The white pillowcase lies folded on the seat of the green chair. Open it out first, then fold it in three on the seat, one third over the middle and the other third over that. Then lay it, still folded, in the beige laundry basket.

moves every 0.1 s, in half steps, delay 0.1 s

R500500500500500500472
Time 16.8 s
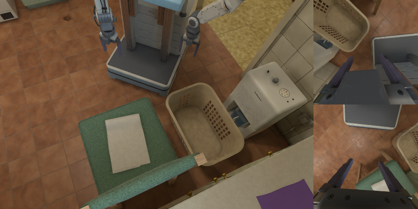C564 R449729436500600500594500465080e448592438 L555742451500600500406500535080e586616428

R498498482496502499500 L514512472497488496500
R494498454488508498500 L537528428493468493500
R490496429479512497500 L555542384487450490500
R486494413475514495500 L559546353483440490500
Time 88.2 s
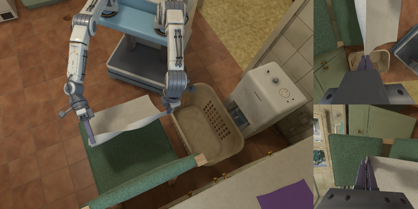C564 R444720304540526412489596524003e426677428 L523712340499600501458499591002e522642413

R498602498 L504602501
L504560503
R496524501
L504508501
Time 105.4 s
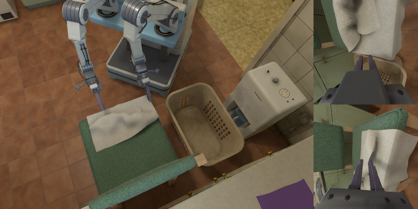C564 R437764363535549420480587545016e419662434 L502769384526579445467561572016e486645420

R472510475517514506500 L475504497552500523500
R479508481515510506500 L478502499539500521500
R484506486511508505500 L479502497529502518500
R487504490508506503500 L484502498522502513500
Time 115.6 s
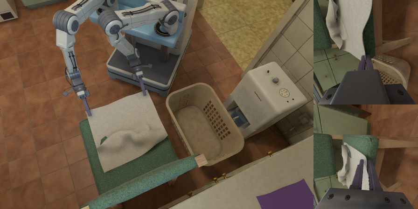C564 R416780362535553423478585549003e404677434 L494779397530558424478582553002e454674432

R499488506 L499488504
R497486504 L499488504
L499490504
R500494502
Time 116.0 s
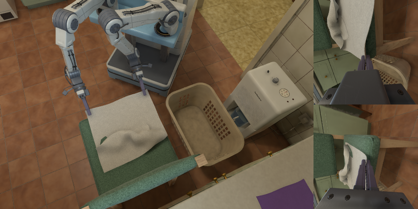C564 R416778362535553423478585548002e404675434 L494778397530557424478582553002e455672433

R500498502
hold
hold
R508478481494500497500 L507480479515498506500
R515456460487500494500 L517458459532498512500
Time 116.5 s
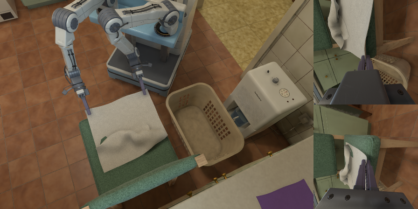C564 R416777363535553423478585548002e404674435 L494777398530558424478582553002e455671433

R523436442483500492500 L526438440545496518500
R526430436481500491500 L532430435549496522500
R524426436481500491500 L534424437549496522500
R524424440481500491500 L532420441547496522500
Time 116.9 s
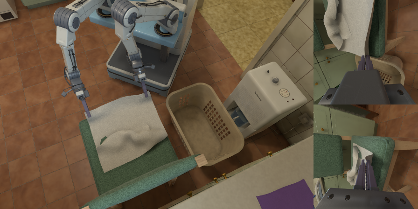C564 R419768355537545419481589541002e406673434 L498769389526575440470566569002e474651424

R520428453485500494500 L524424452541498519500
R516436468487500496500 L516432466532498516500
R511442478492500497500 L509440477526500513500
R510446483494500497500 L506444483522500511500
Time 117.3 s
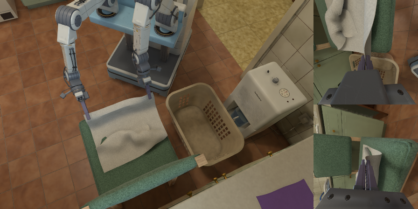C564 R422758347538537415484593534002e409670434 L502758382520588458463547580002e497632428

R509446489495500497500 L502442488519500509500
R507444493496500499500 L501440490517500510500
R505442495496500499500 L501440494517500508500
R506438497 L501436496519500508500
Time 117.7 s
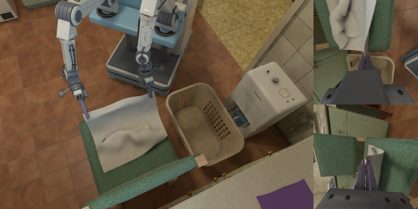C564 R424749346539534415486594531002e410665435 L503749380515593467461537584002e505626433

R506424499498500498500 L504422499521500509500
R508406501 L503402504526502513500
R508390503498500498500 L501384508528502514500
R509380505 L497372510532502516500
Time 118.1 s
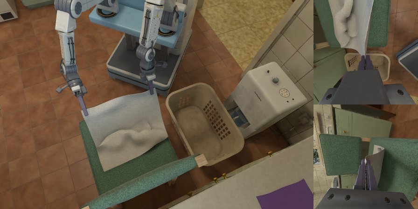C564 R425737345539533414486594530002e412657438 L504736379512597477459526587002e510621440

R509374505 L497366510533502518500
R509370505498500498500 L497364508533502518500
R509370507 L497364510530502516500
R506372511498498498500 L498366514528502512500
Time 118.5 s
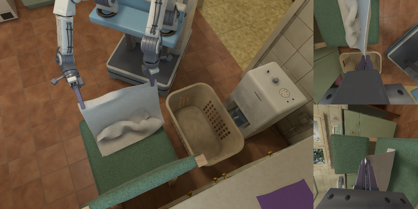C564 R426718346539532414487595529002e415644446 L504716381503600493458508590002e515617447

R500372518496498499500 L495366521523500509500
R494374527 L492368529517500508500
R488374534496500499500 L487370536511500505500
R482374543 L484374545
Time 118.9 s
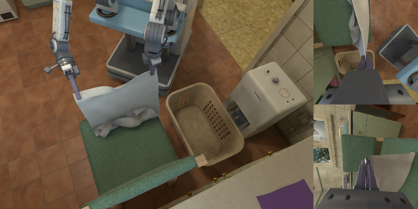C564 R426699349540531414487595528002e418633456 L503696384498600504458495591002e517616450

R478376547498500498500 L480376549500500500500
R477376552498500498500 L477376554498500498500
R475376552496500499500 L477376554
R475376552 L475376554496500499500
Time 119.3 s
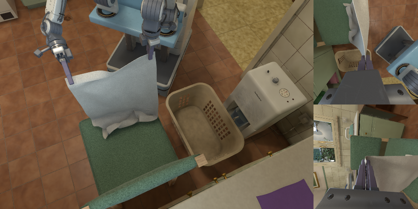C564 R423680356540529413488596526002e420624468 L500676391498600504458495591002e517614458

R473376552496500499500 L477378554496500499500
R475376554 L475378556496500497500
R473376554 L477378556
R475380552498500498500 L477378554496500497500
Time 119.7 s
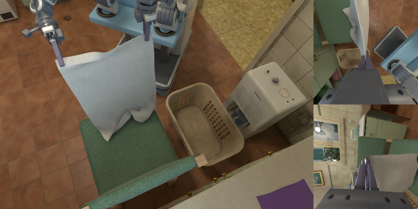C564 R419661364540527412489596525002e422618481 L496657399499600502458498591002e518613465

R479406541498500498500 L482406543
hold
L495476511
hold
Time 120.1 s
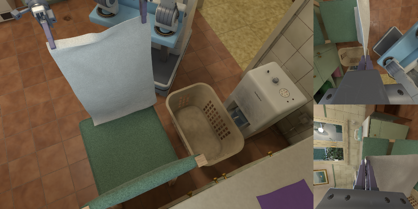C564 R416647370540526412489596524002e424615489 L493644405500600500458500591002e517613466

hold
R500498500 L500500500
hold
hold
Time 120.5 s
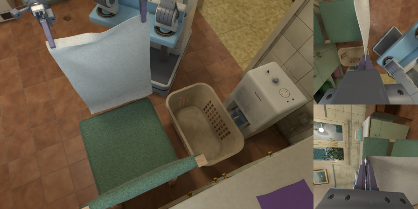C564 R416647370540526412489597524002e424615489 L493643405500600500458500591002e517613466

hold
hold
hold
hold
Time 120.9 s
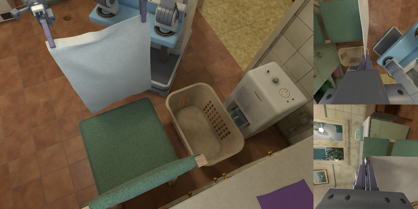C564 R416646370540526412489597524002e424615489 L493643405500600500458500591002e517613466

hold
hold
hold
hold
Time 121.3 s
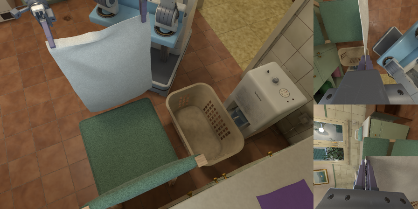C564 R416646370540526412489597524002e424615489 L493643405500600500458500591002e517613466

hold
hold
hold
hold
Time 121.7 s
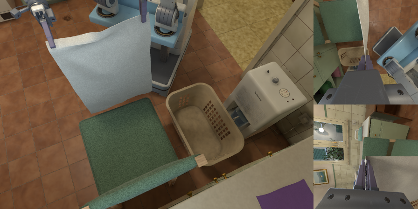C564 R416646370540526412489597524002e424615489 L493643405500600500458500591002e517613466

hold
hold
hold
hold
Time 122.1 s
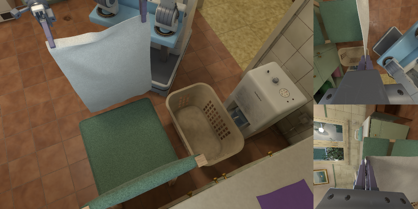C564 R416646370540526412489597524002e424615489 L493643405500600500458500591002e517613466

hold
hold
hold
hold
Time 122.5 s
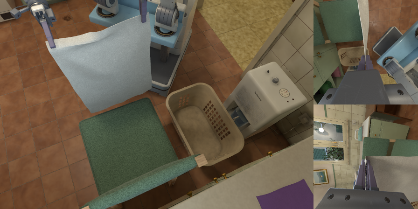C564 R416646370540526412489597524002e424615489 L493643405500600500458500591002e517613466

hold
hold
hold
hold
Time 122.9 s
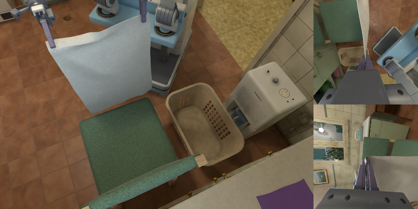C564 R416646370540526412489597524002e424615489 L493643405500600500458500591002e517613466

hold
hold
hold
hold
hold
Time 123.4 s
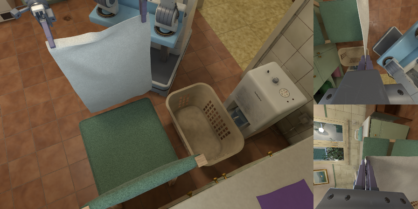C564 R416646370540526412489597524002e424615489 L493643405500600500458500591002e517613466

R492540515 L492540515
R488578528 L486578528
R486608528 L488606528
R494612513 L494610515
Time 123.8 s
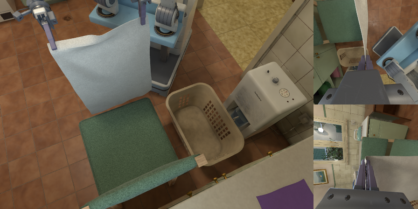C564 R415653372540526412489597524002e424615490 L492650408500600500458500591002e518612469

R508602485 L508602487
R518592457 L521592459
R533578427 L535578427
R544568405 L543568403
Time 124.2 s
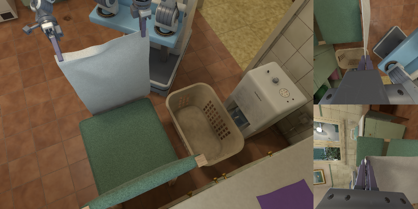C564 R416668370540526412489597524002e421617484 L493665405500600500458500591002e520612473

R552562390 L551562388
R555558384 L555558382
R556558379 L556558379
R556556379 L556558377
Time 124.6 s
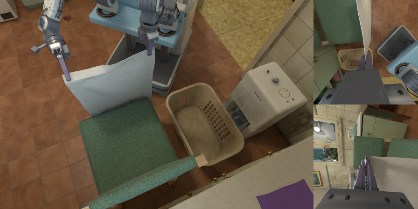C564 R423678354540526412489596524002e420623470 L501675389500600501458499591002e518613462

R556556379 L558558377
R554556380 L558558377
R554558380 L556558377
R554558380 L556560379
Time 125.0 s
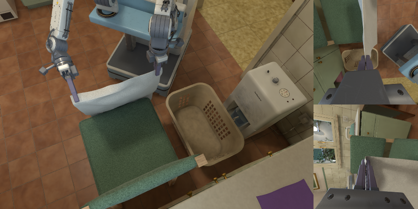C564 R432687335541526412489596524002e421633455 L509684370500600500458500591002e517618445

R555560382 L555562382
R551564386 L553568386
R547574397 L549578397
R542586408 L542588410
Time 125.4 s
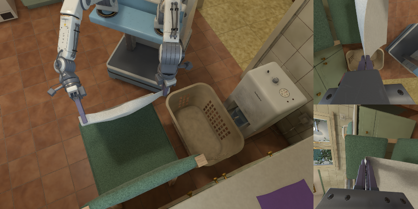C564 R440697317541526412489596524002e424648441 L518693352500600501458499591002e519628427

R534602425 L535602427
R526614442 L527614444
R517626459 L517628461
R511636474 L511634476
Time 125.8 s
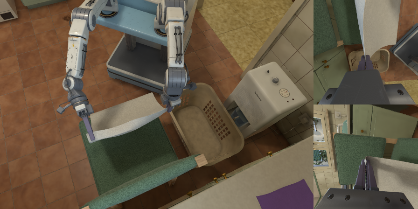C564 R445712305540526412489596524002e426668431 L523709340500600500458500591002e522640414

R504642487 L505640489
R501638496 L501636496
R500602500 L500602500
hold
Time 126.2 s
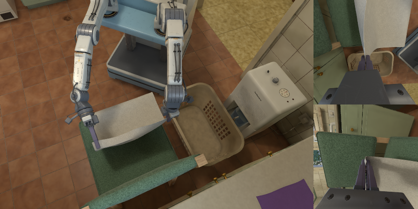C564 R446734303540526412489597524002e427686427 L524730338500600500458500591002e522646409

hold
hold
hold
hold
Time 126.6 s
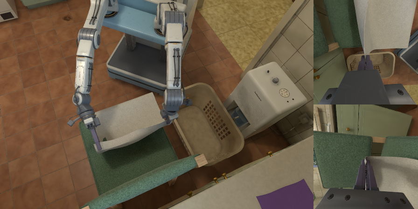C564 R446738303540526412489597524002e427693426 L524735338500600500458500591002e522648408

hold
hold
hold
hold
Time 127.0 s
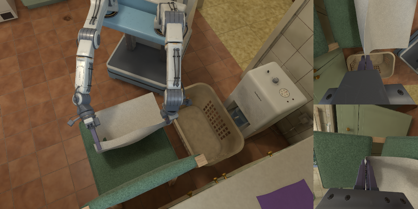C564 R446738303540526412489597524002e427693426 L524735338500600500458500591002e522648408

hold
hold
hold
hold
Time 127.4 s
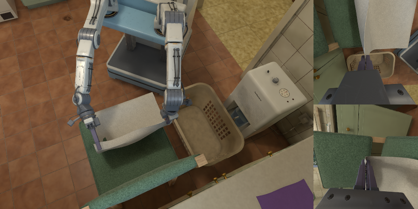C564 R446738303540526412489597524002e427693426 L524735338500600500458500591002e522648408

hold
hold
hold
hold
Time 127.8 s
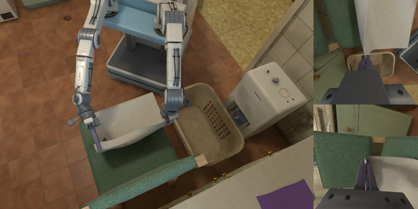C564 R446738303540526412489597524002e427693426 L524735338500600500458500591002e522648408

hold
hold
hold
hold
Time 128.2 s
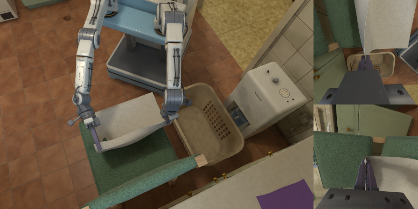C564 R446738303540526412489597524002e427693426 L524735338500600500458500591002e522648408

hold
hold
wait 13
R489512524502500502500 L489514526494500497500
R478522549 L479526551487500494500
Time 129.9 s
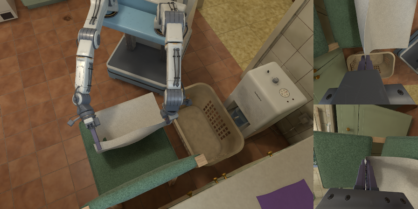C564 R446738303540526412489597524002e427693426 L524735338500600500458500591002e522648408

R467532573504500501500 L468536577481500491500
R465536583506500503500 L465538585477500491500
R465540585506500503500 L465542587476500489500
R465542585506500503500 L467546587476500489500
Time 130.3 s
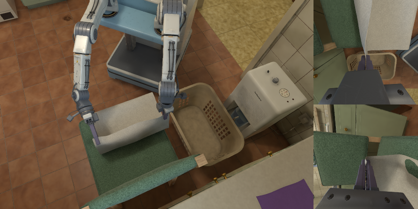C564 R443742312540528413488596525002e424683427 L520740347504600492458509590002e519639415

R465548583508500503500 L467552585474500487500
R468550577509500505500 L468554579474500487500
R472544564509500505500 L471548567477500491500
R479540551508500503500 L475540554481500492500
